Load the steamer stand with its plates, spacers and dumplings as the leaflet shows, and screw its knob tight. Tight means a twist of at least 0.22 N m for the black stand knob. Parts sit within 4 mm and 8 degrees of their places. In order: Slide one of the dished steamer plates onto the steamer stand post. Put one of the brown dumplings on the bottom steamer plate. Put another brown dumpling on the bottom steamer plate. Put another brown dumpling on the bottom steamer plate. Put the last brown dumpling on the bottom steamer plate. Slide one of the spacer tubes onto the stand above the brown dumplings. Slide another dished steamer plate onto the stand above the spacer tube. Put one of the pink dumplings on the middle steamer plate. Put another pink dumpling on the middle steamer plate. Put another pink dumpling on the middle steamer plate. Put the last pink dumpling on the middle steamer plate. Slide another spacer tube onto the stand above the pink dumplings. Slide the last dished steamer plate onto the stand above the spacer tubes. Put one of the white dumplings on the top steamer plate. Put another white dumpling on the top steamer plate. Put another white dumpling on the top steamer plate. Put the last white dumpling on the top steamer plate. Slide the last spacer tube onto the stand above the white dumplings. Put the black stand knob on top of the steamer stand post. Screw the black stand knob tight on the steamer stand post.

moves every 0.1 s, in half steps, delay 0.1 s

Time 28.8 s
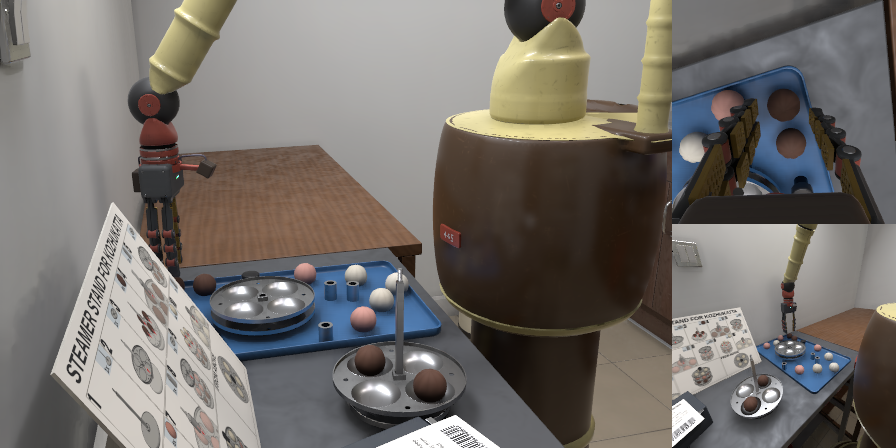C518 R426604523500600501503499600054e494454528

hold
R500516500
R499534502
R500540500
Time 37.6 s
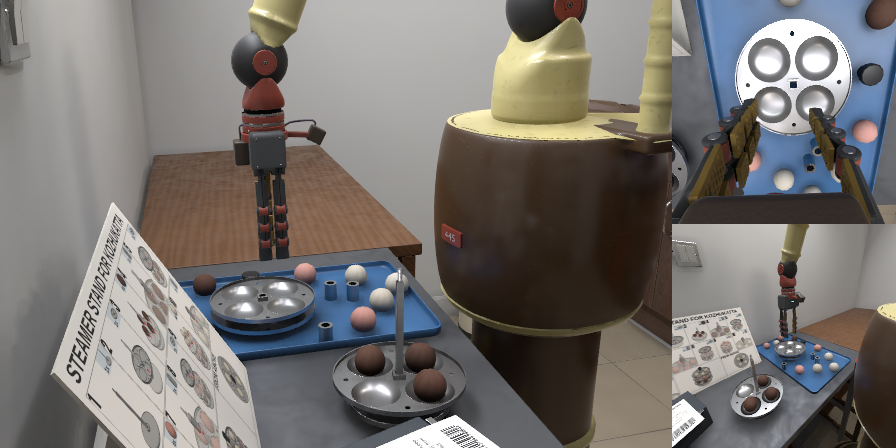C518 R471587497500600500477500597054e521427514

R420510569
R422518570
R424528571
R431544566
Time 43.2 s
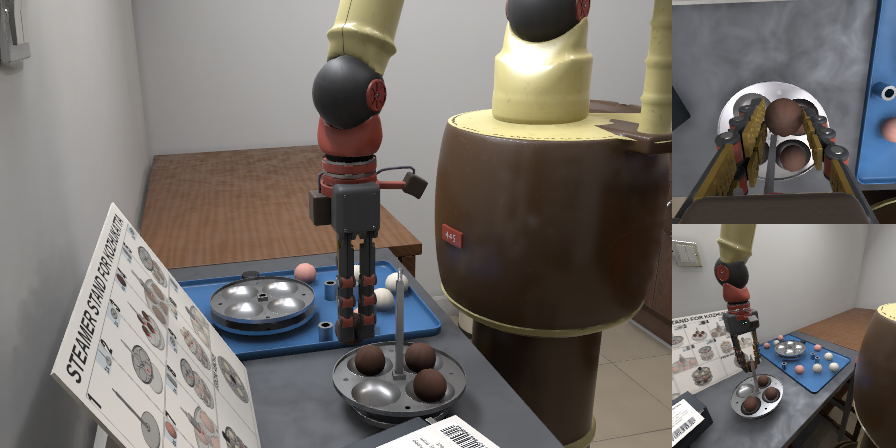C518 R505593436499600502477498597039e540433476

R524558470
R513548488
R504532497
R501514503
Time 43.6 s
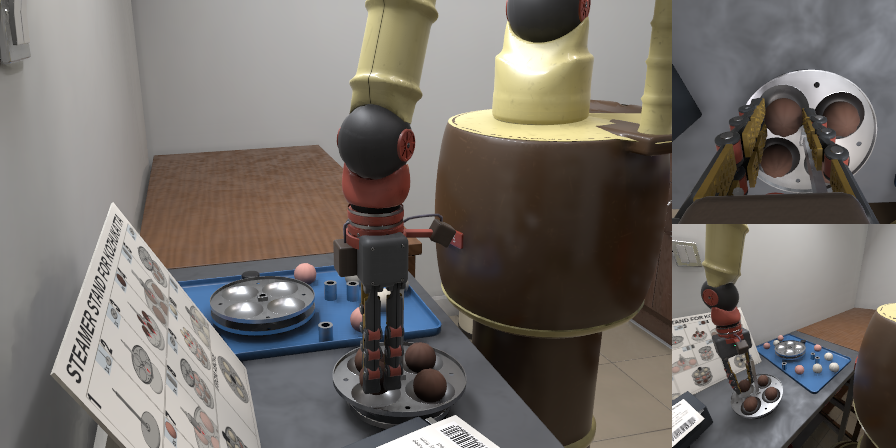C518 R511605428499600501477498597039e540442468

hold
hold
hold
hold
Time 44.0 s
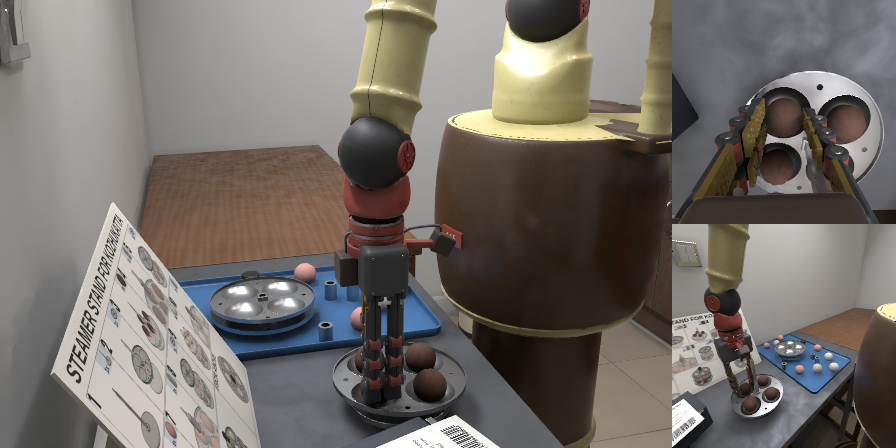C518 R511607428499600501477499597039e539444467

hold
R498496504
hold
hold
hold
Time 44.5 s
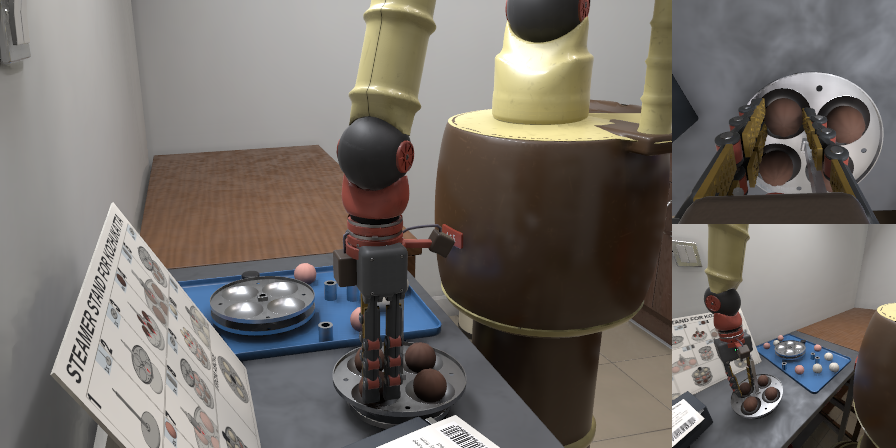C518 R511607428499600501477499597039e539444467

R504498502
R504498502500500500515
R502498501500500500509
hold
hold
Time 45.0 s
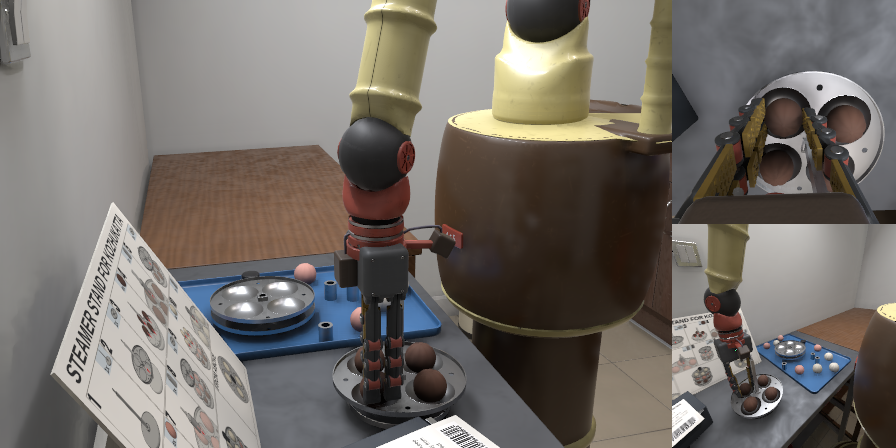C518 R511607428499600501477499597039e539444467

hold
hold
R501494503
R501474503
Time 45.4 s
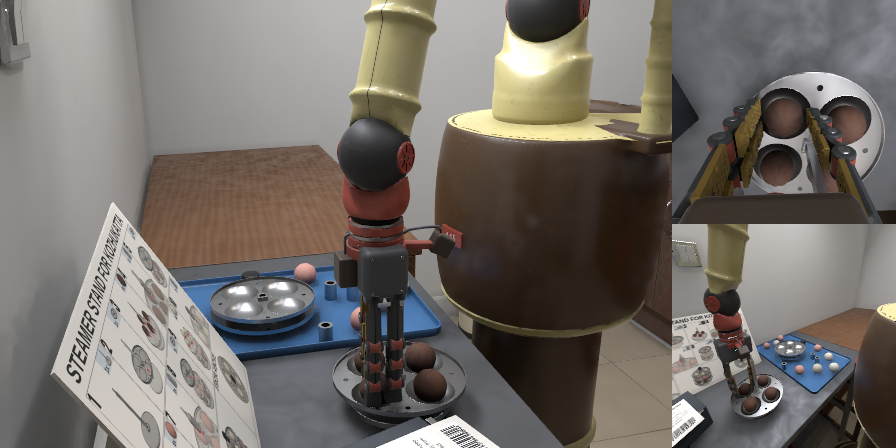C518 R511607428499600501477499597048e539444467

R501448507500500500489
R496424525500494500500
R491416549500486500500
R478432574500482500500
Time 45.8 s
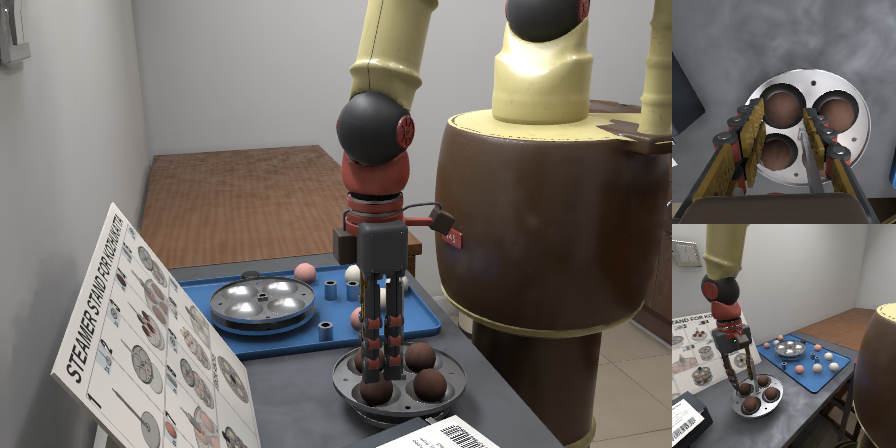C518 R511598430499600501475499597038e541437471

R468456594501482498500
R463482604503482499500
R463498604502482501500
R467512605502480501500
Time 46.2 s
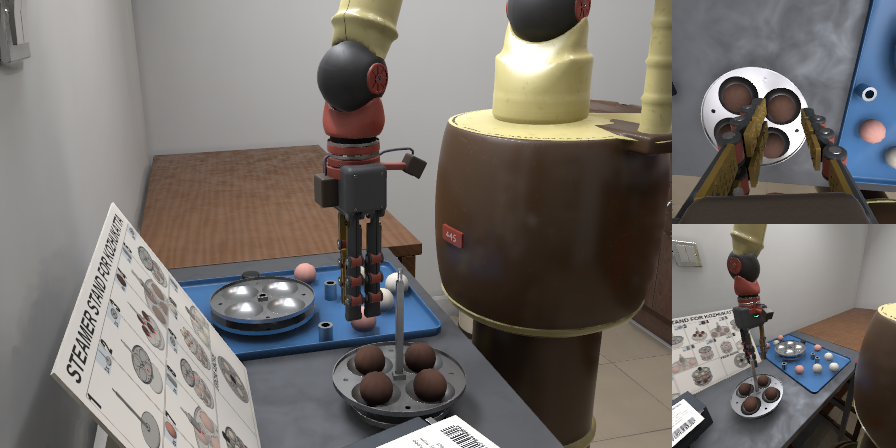C518 R504588447499600500463500593037e540427485

R468522603502480501500
R473542594502482501500
R478560579502484501500e440542512
R485562551502488501500
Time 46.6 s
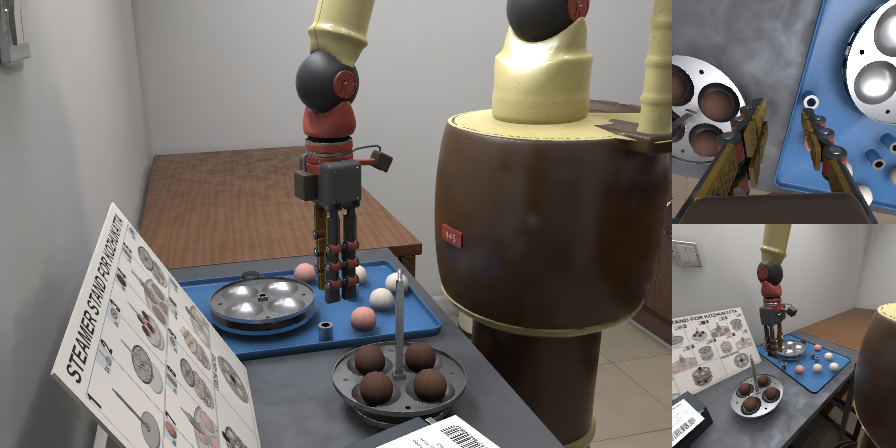C518 R497593468499600500451500587037e532428494

R494554526502492501500
R501532512
hold
R503498504
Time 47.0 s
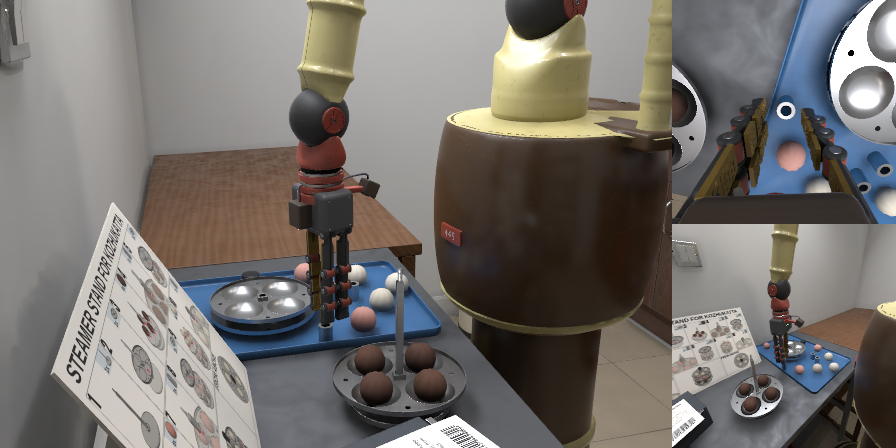C518 R495604475499600500445499584037e524436494

hold
hold
hold
R499512502
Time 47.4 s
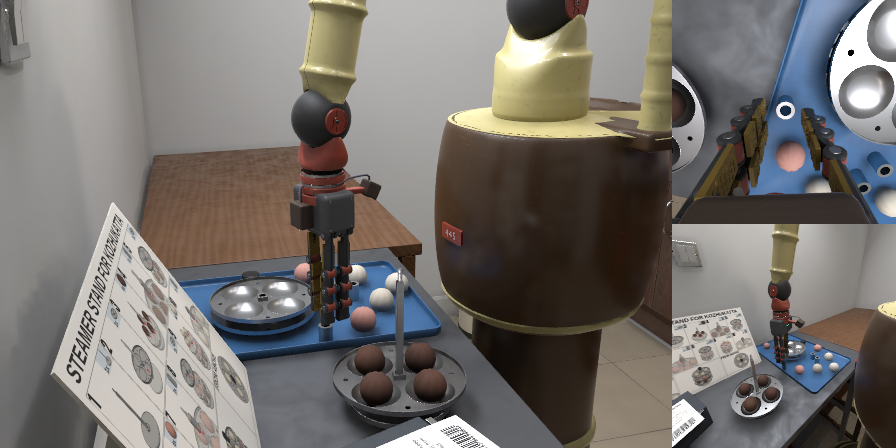C518 R495605475499600500445499584037e524436494

R496526503
R498530504
R498524504500500500480
R502514505
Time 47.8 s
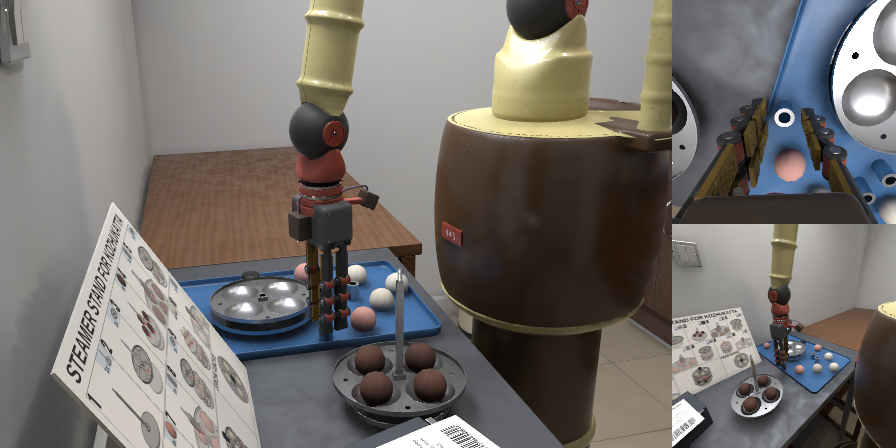C518 R494609475499600501445499584037e522440492

R501506503
hold
hold
R501496503
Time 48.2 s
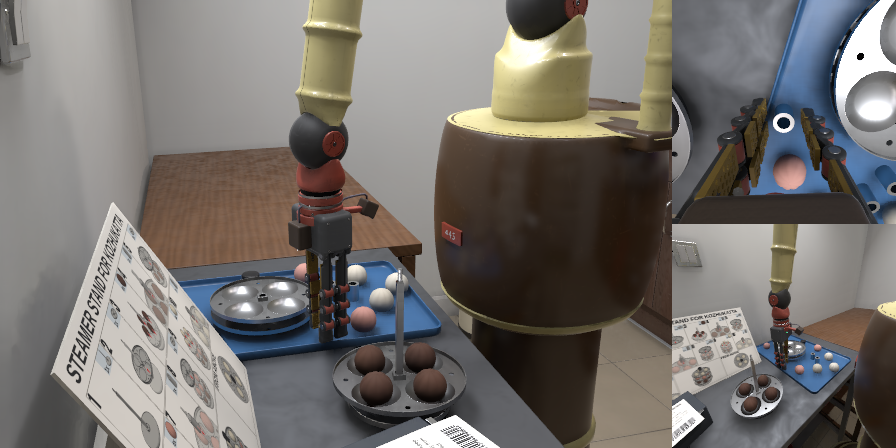C518 R494612475499600501445499584033e520443492

hold
hold
hold
R501472503500500500495
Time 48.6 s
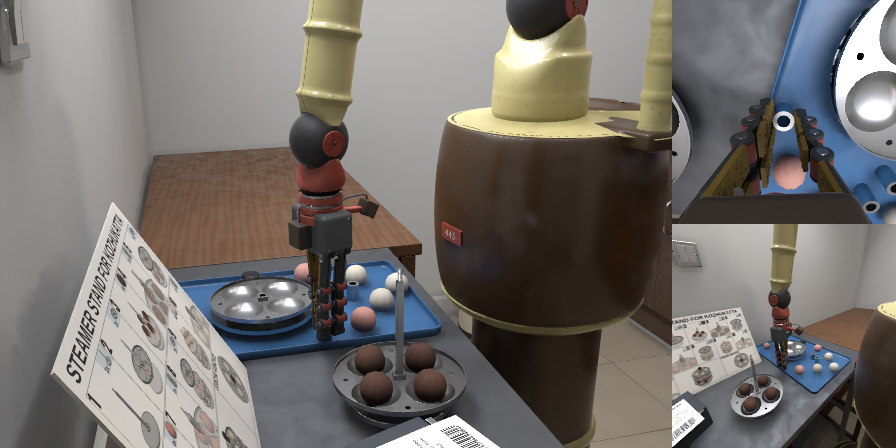C518 R494612475499600501445499584020e520443492

R502446501
R510422485
R522412469
R530410450500500500500
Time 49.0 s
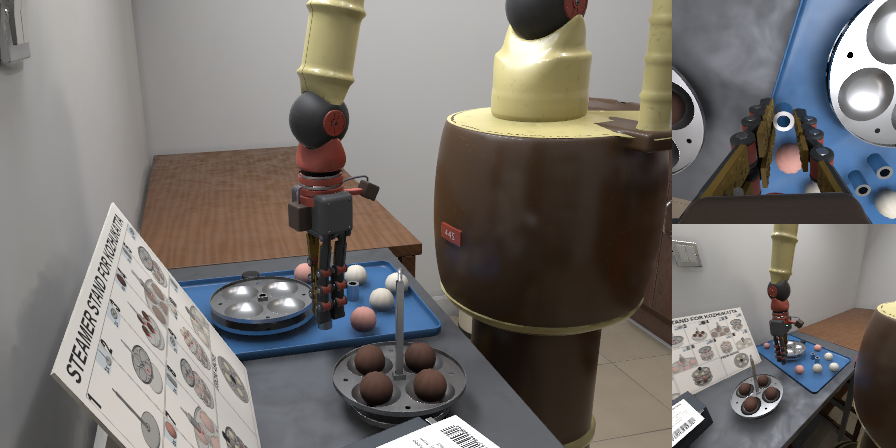C518 R495603474499600501445499584020e525435494

R534416441
R537422431
R537424427
R538428425
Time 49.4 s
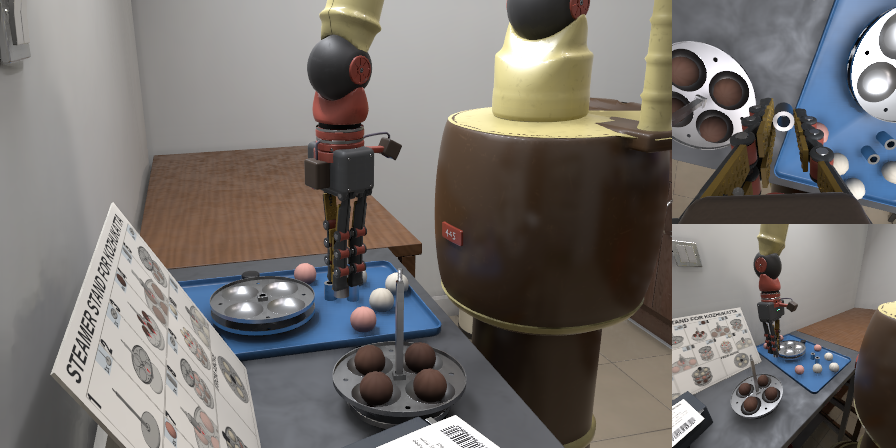C518 R502585461498600501445498584020e539422493

R541430424
R542434425
R542440430
R537452440
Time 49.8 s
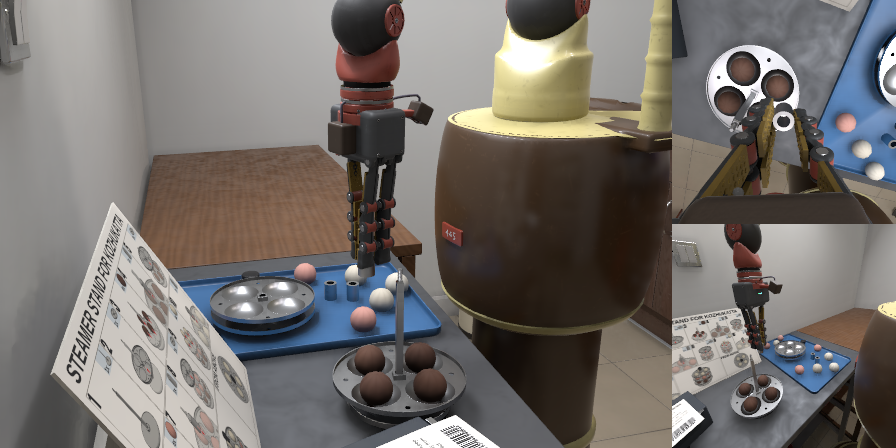C518 R510571445498600501445498584020e550415491

R529466456
R516482477
hold
R501496503
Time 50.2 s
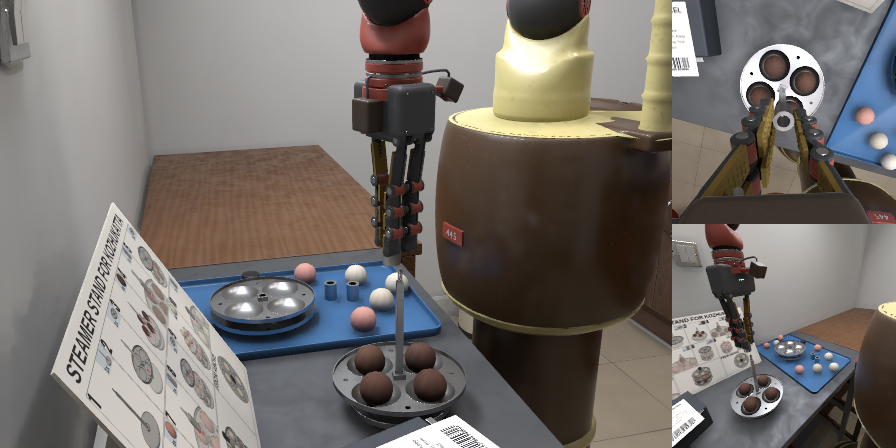C518 R517564435498600501445498584020e555413489

hold
hold
hold
hold
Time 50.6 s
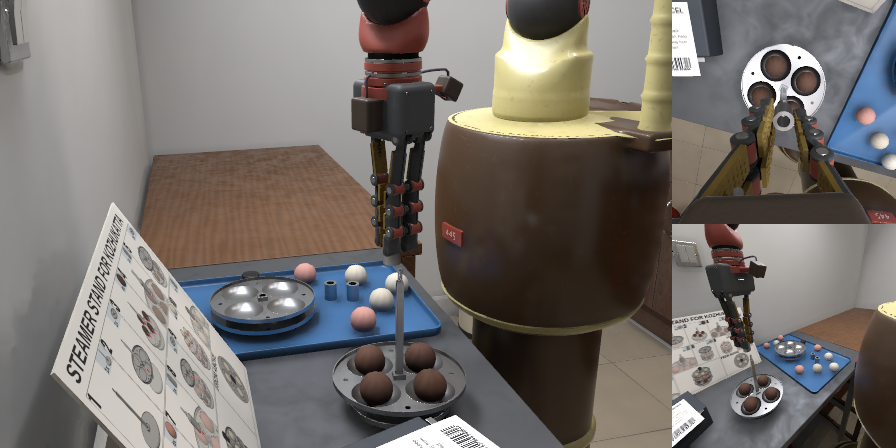C518 R516564436499600501445499584020e555413489

hold
hold
R512504511
R520512517
R518518513
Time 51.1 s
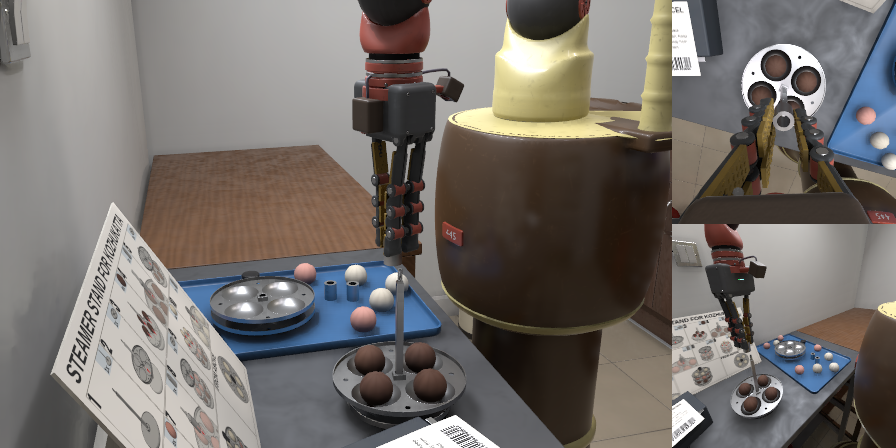C518 R517564436499600501445499584020e556413489

R506520505
R501524503
R498524504
R498514504
